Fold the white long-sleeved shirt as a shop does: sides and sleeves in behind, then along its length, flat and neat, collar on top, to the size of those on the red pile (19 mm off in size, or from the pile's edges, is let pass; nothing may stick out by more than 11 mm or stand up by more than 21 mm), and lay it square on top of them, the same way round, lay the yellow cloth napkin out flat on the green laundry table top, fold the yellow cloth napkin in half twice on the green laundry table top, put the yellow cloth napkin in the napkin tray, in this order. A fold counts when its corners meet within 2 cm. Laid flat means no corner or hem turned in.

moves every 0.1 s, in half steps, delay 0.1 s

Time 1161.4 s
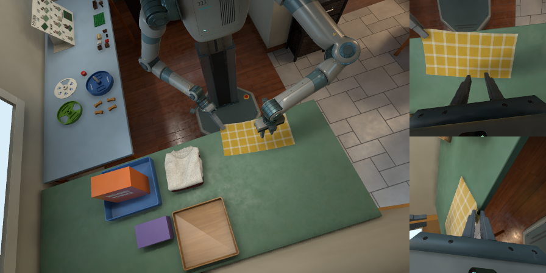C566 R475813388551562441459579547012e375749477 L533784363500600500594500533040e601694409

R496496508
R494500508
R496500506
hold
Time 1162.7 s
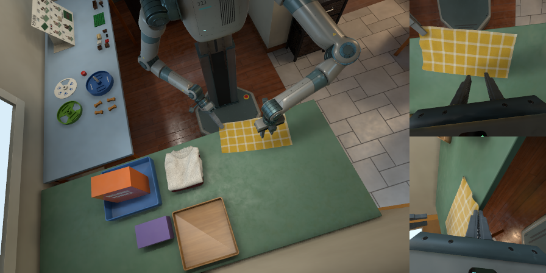C566 R474812389551562441459579547003e373749479 L533784363500600500594500533040e601694409

hold
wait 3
R500494502
R498488502
R496482502
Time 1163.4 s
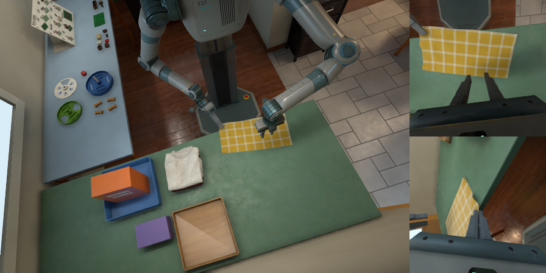C566 R474812389552562441460579547002e373748479 L533784363500600500594500533040e601694409

R494480500498500500500
R488480492498498500500
R483484481498494500500
R479490473500492500500
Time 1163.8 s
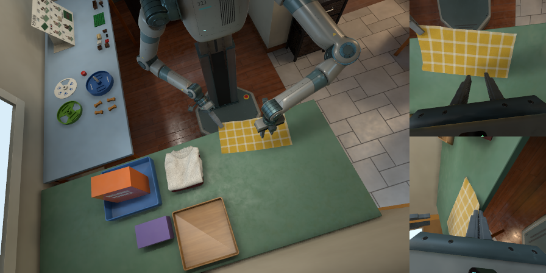C566 R473809389552562441459579546002e372748478 L533784363500600500594500533040e601694409

R479494469500492500500
R481496469500492500500
R483498469500490500500
R483498469500490500500
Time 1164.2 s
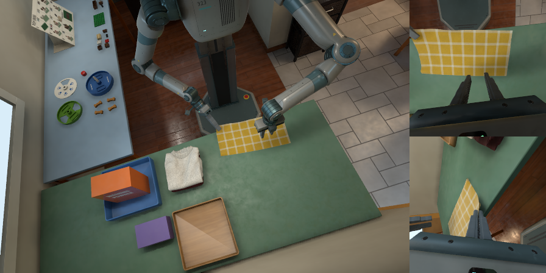C566 R469808384554562443457579544002e365746470 L533784363500600500594500533040e601694409

R483498469500490500500
R485498469500490500500
R489498470500490500500
R491498470500490500500
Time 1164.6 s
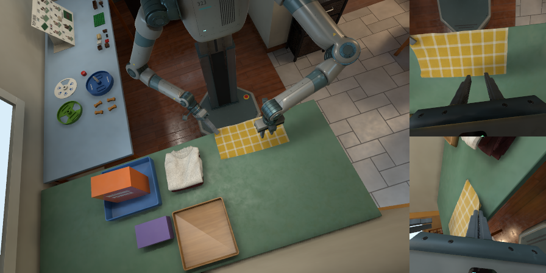C566 R467808378558562446455579542002e360743460 L533784363500600500594500533040e601694409

R493498472500492500500
R495498476500494500500
R497498484500494500500e488488459
hold
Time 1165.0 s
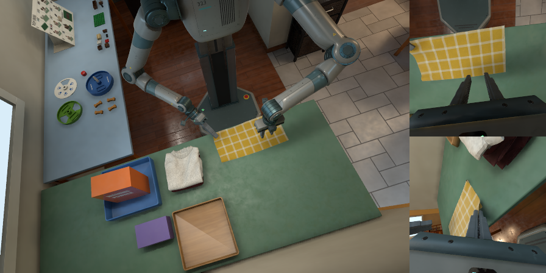C566 R465808373560562449453579539002e357740451 L533784363500600500594500533040e601694409

R498496498
hold
hold
hold
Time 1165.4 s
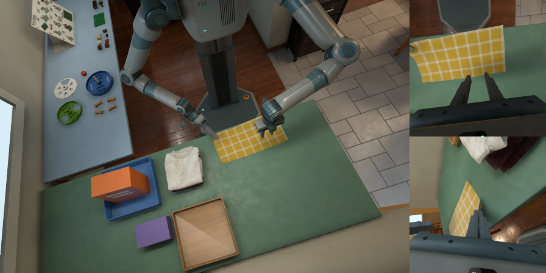C566 R465807372561562450452579539002e355739448 L533784363500600500594500533040e602694409

L506506508
L513516517
L523538531
L530558541
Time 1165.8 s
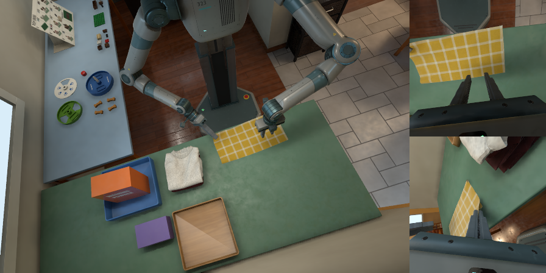C566 R465807372561562450452579539002e355739448 L534786365500600500594500533040e602695409

L534576551
L532586553
L524590551
L514586545
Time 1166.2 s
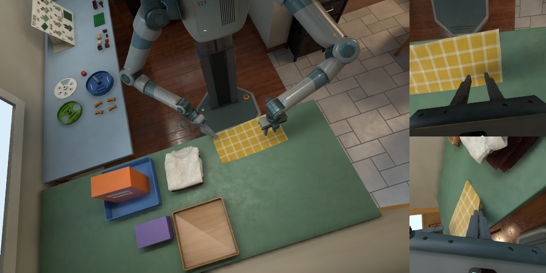C566 R465807372561562450452579539002e355739448 L540799373500600500594500533040e606701416

L507570530
L501550516
L500526504
hold
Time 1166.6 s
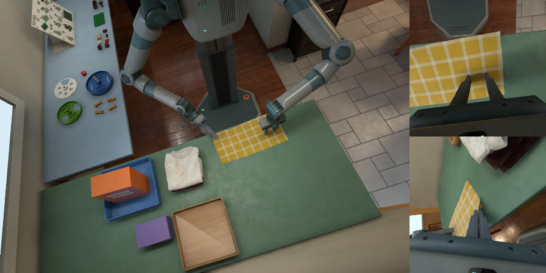C566 R465807372561562450452579539002e355739448 L541811377500600500594500533040e605708420

hold
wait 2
L500502502
L500504502
L500506502
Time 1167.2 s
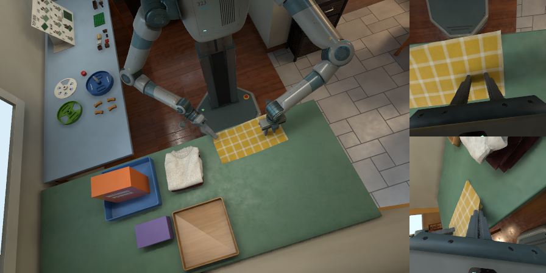C566 R465807372561562450452579539002e355739448 L541812377500600500594500533040e605708421

L500504502
L500504500
L500504496
L500502490
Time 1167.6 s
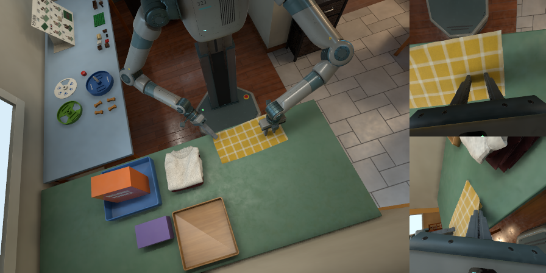C566 R465807372561562450452579539002e355739448 L541812377500600500594500533040e605709421

L503500484
L503500478
L503500476
L501500478
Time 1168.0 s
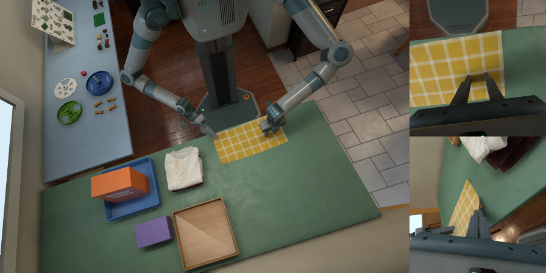C566 R465807372561562450452579539002e355739448 L541812374500600500594500533040e604708420

L501500480
L501500484
L502500488
L502500492
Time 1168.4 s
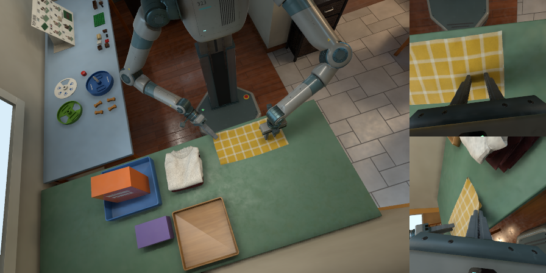C566 R465807372561562450452579539002e355739448 L541812371500600500594500533040e602708418

hold
hold
hold
R500492502498498504500
R502484502494496508500
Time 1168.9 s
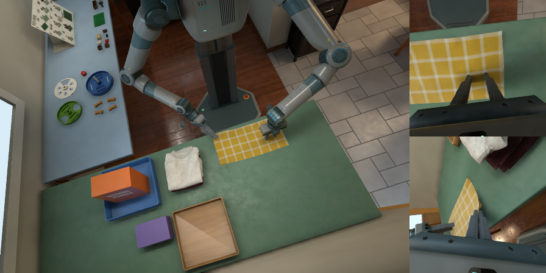C566 R465807372561562450452579539002e355739448 L542812370500600500594500533040e602708417

R504474500489490516500
R506466496485486523500
R508458494483482527500e496488452
R512452490481480529500
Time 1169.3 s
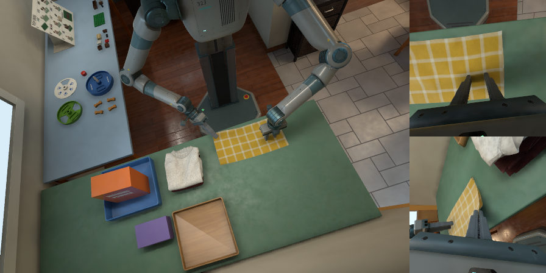C566 R465804371558564450444577532002e355739446 L542812370500600500594500533040e602708418

R516450489481480529500
R521450485483480529500
R525452481483480531500
R529454479481480531500
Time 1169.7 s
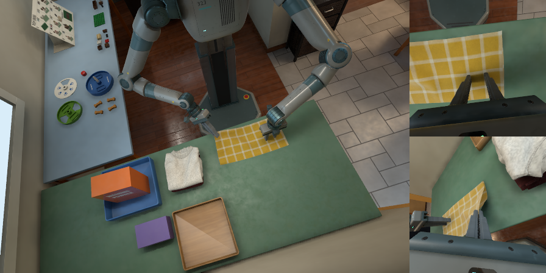C566 R468796369553568449428568516002e355737437 L542812370500600500594500533040e602708417

R531458479481482531500
R533462479483482527500
R527472481485486523500
R521480487489490516500e528504459
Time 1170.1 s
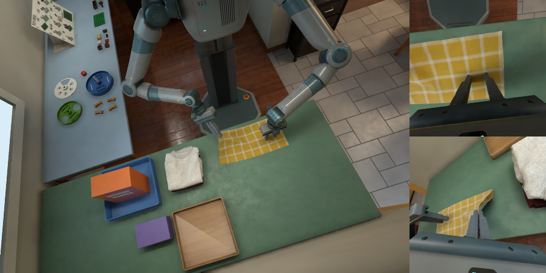C566 R473788365546571447416554500002e362739427 L542812370500600500594500533040e602708418

R510490494
R504494498498498504500
hold
hold
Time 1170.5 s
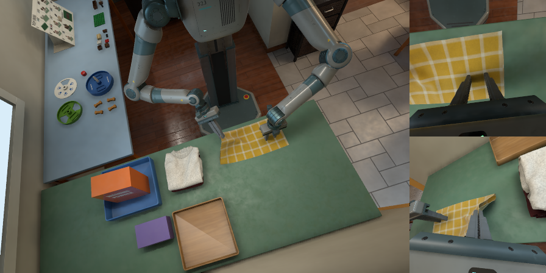C566 R476786363543572445413548494002e365739422 L542812370500600500594500533040e602708418

hold
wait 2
L500486502498502500500
L498468500
L494446496498506500500
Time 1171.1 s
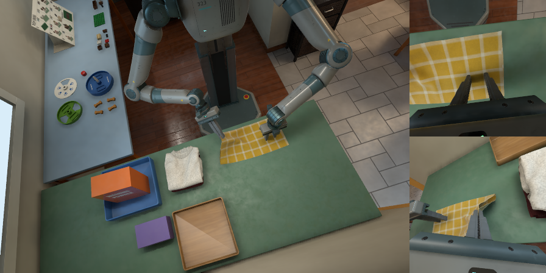C566 R476786363543572445412548494002e365739422 L542811370500600500595500532040e602708418

L488430488500508500500
R500498502 L471422471500512500500
L452422454502514500500
L432428439500516500500
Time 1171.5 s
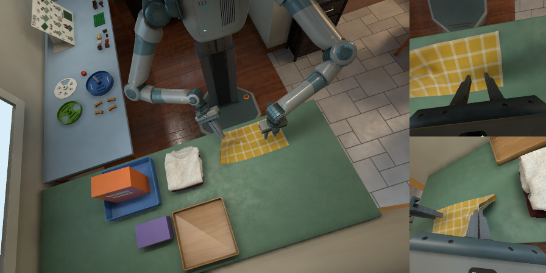C566 R476786363543572445412548494002e365739422 L539800367500600499596501527040e603703415

L417438431500516500500
L409448430500516500500
L405458430500516498500
L406468438500516500500
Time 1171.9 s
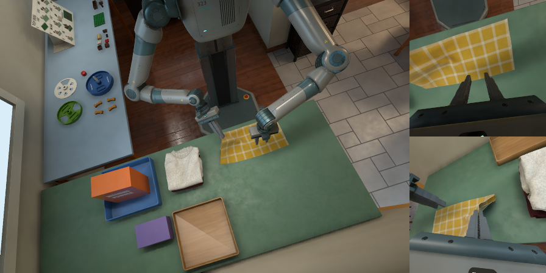C566 R476786363543572445412548494002e365740422 L524789354500600500598500518040e593698404

L408476444500518500504
L408484450500518500500
L402488452498518500500
L398492456498518500497e389492460
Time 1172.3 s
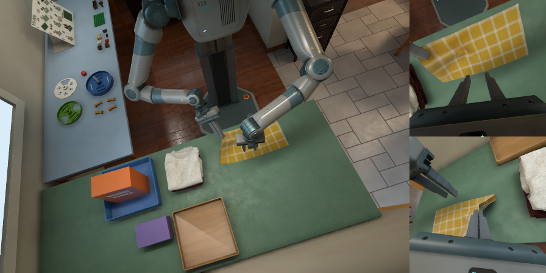C566 R476786363543572445412548494002e365740422 L508786344500600500600500507044e576696394

L394494458498518500500
L395498466498518500500
L397502472498518500500
L401518478498518500500
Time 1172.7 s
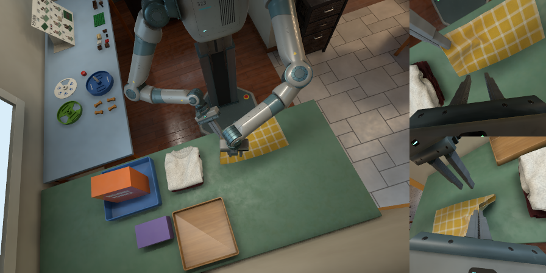C566 R475786363543572445412548494002e365739422 L489785337500600500600500496041e557695388

L409534485498516502500
L430538491498512502506
L454532496498508500500
L478518497498504500497
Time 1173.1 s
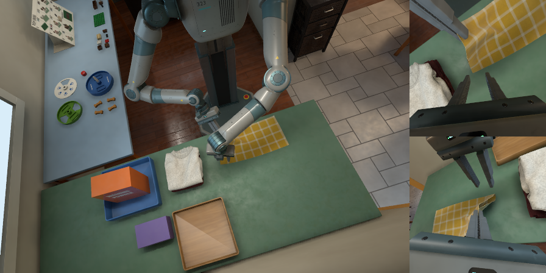C566 R475786363543572445412548494002e365739422 L475791334500600500599500487047e538698387

hold
hold
hold
hold
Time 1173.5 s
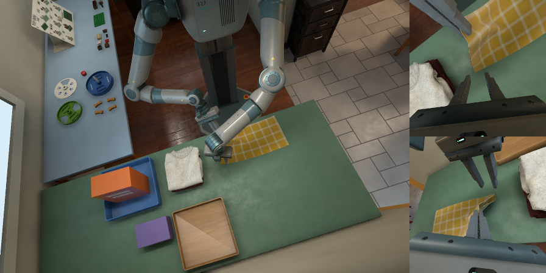C566 R476786363543572445412548494002e365740422 L473793333500600500599500486043e533699388

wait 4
L504496504
hold
hold
hold
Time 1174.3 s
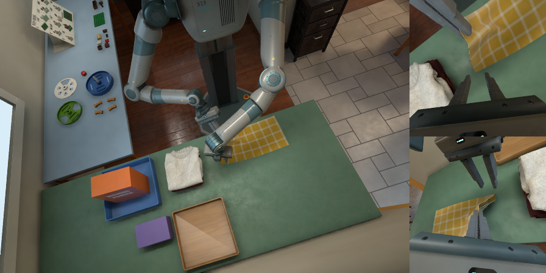C566 R476786363543572445412548494002e365739422 L473793334500600500599500486043e534699388

R506498502498500504500
R510500504496500508500
R520502507493502516500
R526504511491504522500
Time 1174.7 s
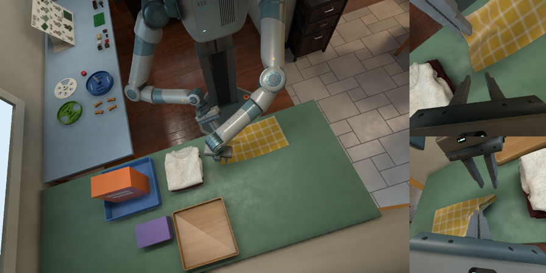C566 R476786363542572445412546494002e366740422 L473793334500600500599500486043e534699388

R534506513489504526500
R534510513487504528500
R536512511487504530500
R536514509487504528500
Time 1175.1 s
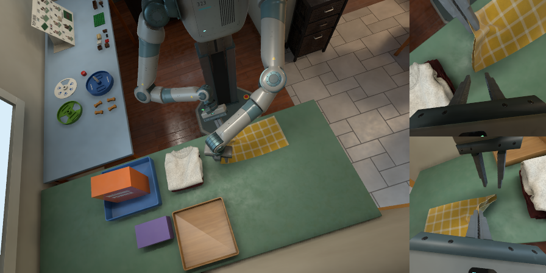C566 R481788365531574440406534493002e378747422 L473792334500600500599500486043e534699388

R536516511487504526500
R534516509489504526500
R526512509491504520500
R518508507493502514500
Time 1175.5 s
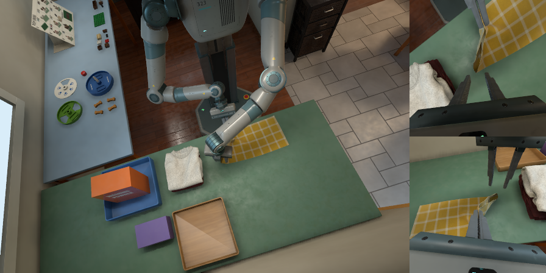C566 R487791366517573434402518493002e392753423 L473792334500600500599500486043e534699388

hold
hold
R502498502500500502500
hold
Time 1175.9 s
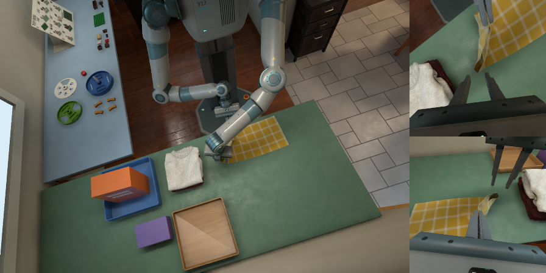C566 R489792367513572431401512494002e398754424 L473792334500600500599500486043e533699388

hold
hold
hold
L502498506500504500504
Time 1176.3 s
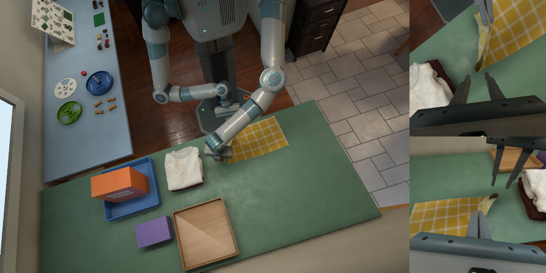C566 R489792367512572431401511494002e398754424 L473793334500600500599500486043e533699388

L504498508500510500500
L508498512500520500500
L509498514500530502500
L511498516500536502500
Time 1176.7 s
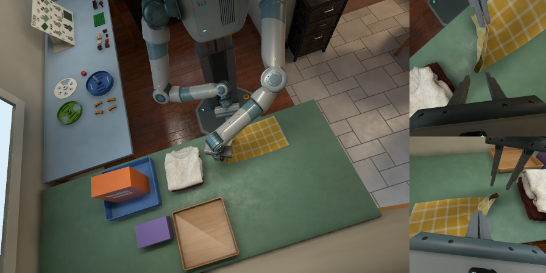C566 R489792367512572431401511494002e398754424 L473793335500600500598500478047e534699388

L511500516500538500500
L507504516500538500500
L505508516500540500504e508498498
Re500498492 L505516516500540500500
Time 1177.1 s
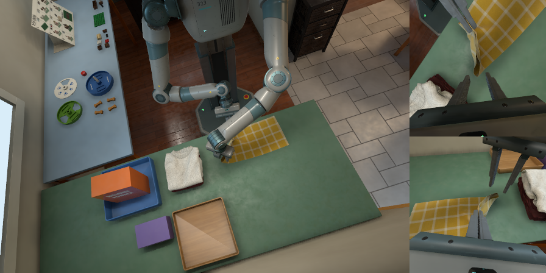C566 R489792367512572431401511494002e398754424 L475793337500600500590500457047e538699388

L507526516500538500500
L507536514500530500500
L506542510500522502500
L504546506
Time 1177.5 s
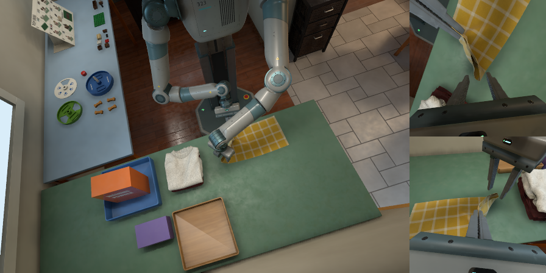C566 R489792367512572431401511494002e398754423 L476798339500600500579500439051e539700388

L502546504500506500500
L502538504
L502526504
L502512502
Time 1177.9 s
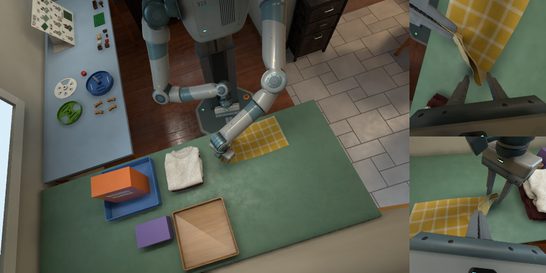C566 R489792367512572431401511494002e398754423 L476806340500600500576501435051e536705390

L500504502
hold
hold
hold
L502498502500500500485
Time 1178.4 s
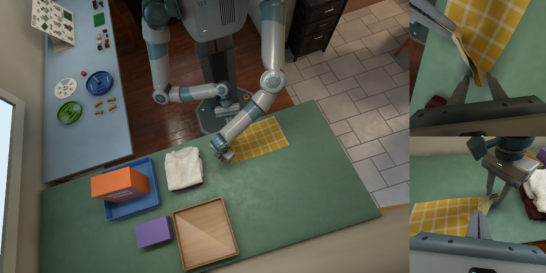C566 R489792367512572431401511494002e398754423 L476807340500600500576500435051e535706391

hold
hold
hold
L502498502500500500484
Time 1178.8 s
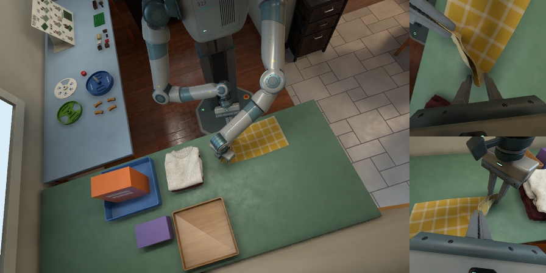C566 R489792367512572431401511494002e398754423 L476808340500600500576501435036e535706391

hold
hold
hold
L502498502498500500490
hold
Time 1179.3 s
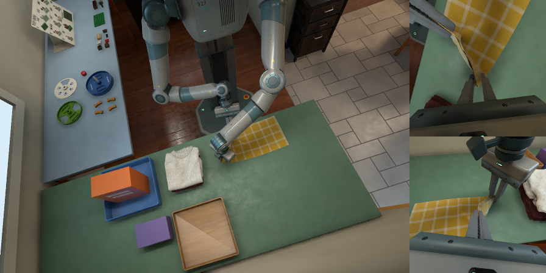C566 R489792367512572431401511494002e398754423 L476808340500600500576501435020e535706391

L504498500500500500497
hold
L502498502500500502504
hold
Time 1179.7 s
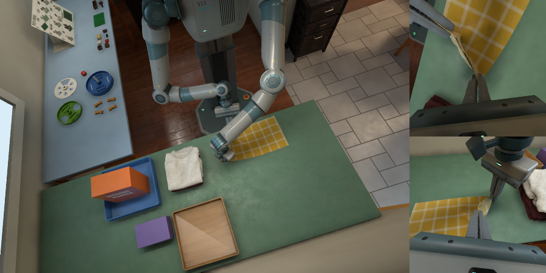C566 R489792367512572431401511494002e398754423 L476808339500600500576500435005e535706391

hold
hold
hold
L502498502500500500495
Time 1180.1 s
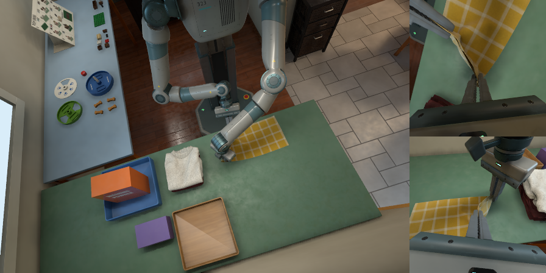C566 R489792367512572431401511494002e398754423 L476808340499600500576501435008e536706391

hold
L504498502
hold
hold
hold
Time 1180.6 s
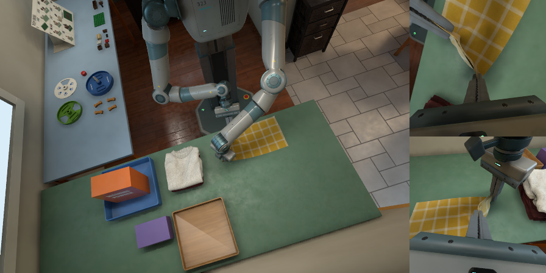C566 R489792367512572431401511494002e398754423 L477808339499600500576501435002e536706391

R500498504 L502496502498496500500
R500496506498500500500 L504492502494490500500
R498494510498498500500 L508484500490482502500
R498490512496496502500 L512478500486474503500
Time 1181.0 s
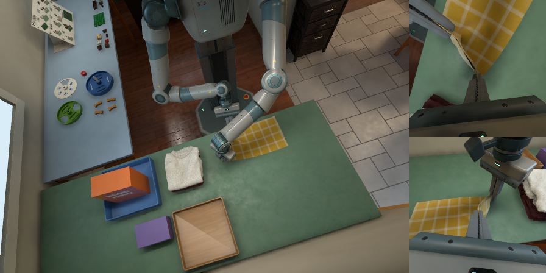C566 R489792367512572431401511494002e398754423 L477807339499600498578500438002e537706391

R495488516496496502500 L516472501482468505500
R495488518494496502500 L518470503480466505500
R495486518494496502500 L522466503480466505500e554488498
R495486520496496502500 L522466505482466503500
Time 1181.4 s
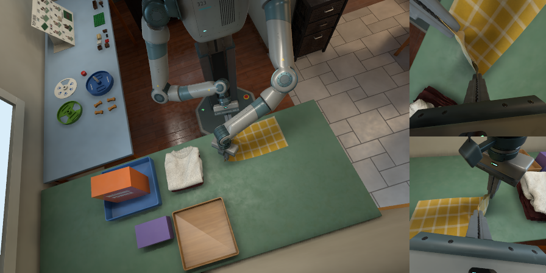C566 R488790369513570430401510491002e396754424 L480803339498599487589496454002e546705391

R497486520496494502500 L524464507482466503500
R499486520496494502500 L526462511482464505500
R501486518494496502500 L532458509480464505500
R503486518494496502500 L536458507480464505500
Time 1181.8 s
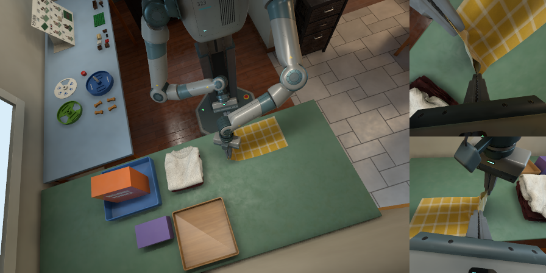C566 R488788372515568429401509488002e394754426 L484797340499597475596494474002e555703391

R503488518496496502500e498500496 L536460509480466503500
R503488516496496502500 L536462509482466503500
R503488514496496502500 L540466512482466503500
R507490514496496502500 L544468512482468503500
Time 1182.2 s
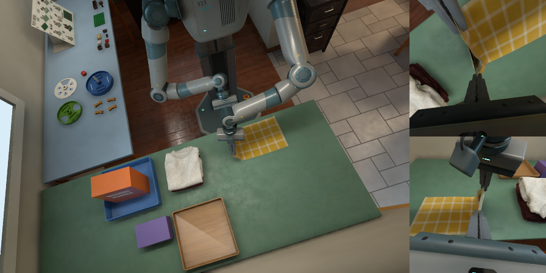C566 R488786375516566427401508485002e394754426 L490790341503593464600495496002e563703393

R511492516496494502500 L548470514482470503500
R513492517496496502500 L546472514484472501500
R514492513496496502500 L540478512488476502500
R510494508 L530484509492484502500
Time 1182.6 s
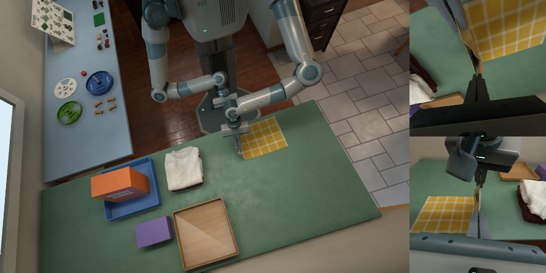C566 R490784377518565426402506482002e394755427 L497785344508590456599498514002e570705396

R506496504 L518492505494490500500
hold
hold
hold
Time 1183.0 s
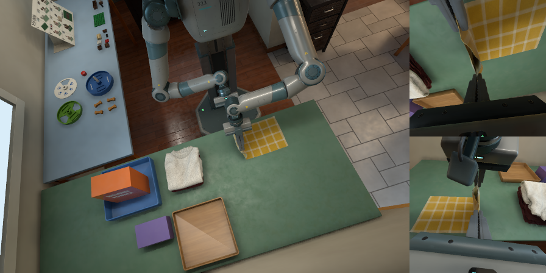C566 R491784378518564425402506481002e396755427 L500784344511588454598498520002e573706397

hold
B500501500
B500509500
B500524501
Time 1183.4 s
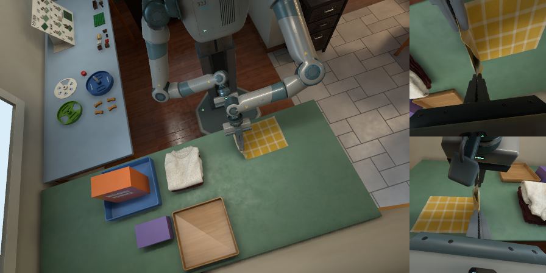C566 R491784378518564425402506481002e396755427 L501784344511588454598498520002e573706397

B500539501
B500548502
B500550502
B500544502
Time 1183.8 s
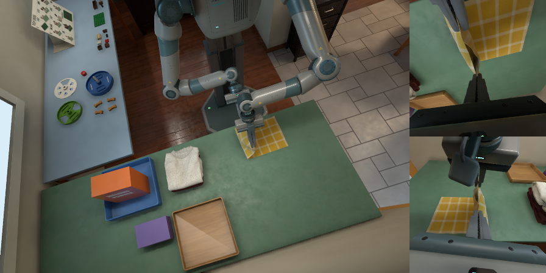C566 R509784382518564425402506481002e411755430 L519784349511588454598498521002e588706401

B500532501
B500515500
hold
hold
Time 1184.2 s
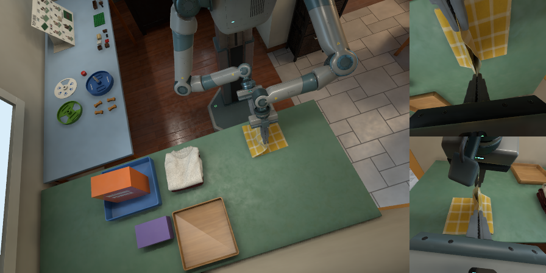C566 R521784385518564425402505481002e425755433 L531784352511588454598499521002e602706405

hold
hold
hold
hold
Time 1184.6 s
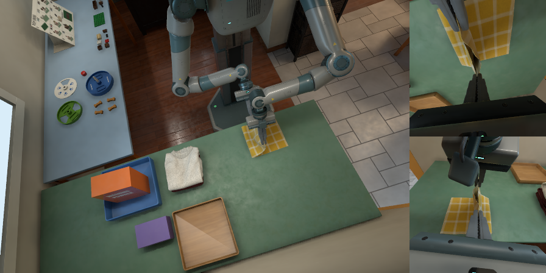C566 R519784385519564425402506481002e424755433 L529784351511588454598498521002e601706405

hold
hold
R498498502 L498498502
hold
